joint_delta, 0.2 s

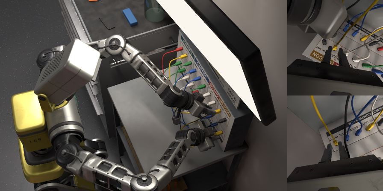R joints 109 48 -121 98 -119 32 -108, 614 -202 119, 72 23 -65, -10 97 24, 22. L joints 111 -13 -108 60 -109 60 -82, 607 -146 218, 76 -14 -63, -9 94 -31, 22. Torso joints 327. Base. Camera 123 -915 1603, 15 54 -83, 96 -28 -1

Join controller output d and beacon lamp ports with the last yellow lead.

R537566498600475547524500 L540518512598500545568500
